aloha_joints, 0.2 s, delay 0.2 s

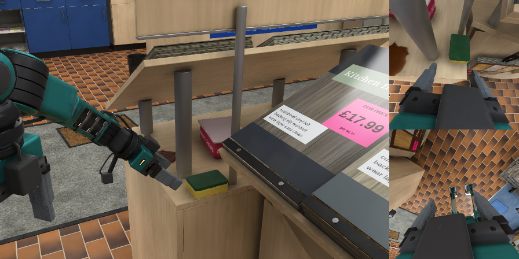R joints 106 4 -88 79 -75 96 -104, 431 52 237, 0 0 -100, 0 -100 0, 94. L joints 104 -11 128 114 153 44 77, 442 513 62, 54 46 -70, 64 -77 -2, 82. Torso joints 105. Camera 762 -224 554, -30 86 -42, 94 33 0
[1.808, -0.197, 2.229, 1.994, 2.665, 0.764, 1.348, 0.88, 1.843, 0.071, -1.534, 1.384, -1.314, 1.675, -1.810, 1.00, 0.105]

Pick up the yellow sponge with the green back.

[1.786, -0.212, 2.257, 1.873, 2.721, 0.598, 1.429, 0.83, 1.843, 0.071, -1.533, 1.384, -1.314, 1.675, -1.810, 1.00, 0.105]
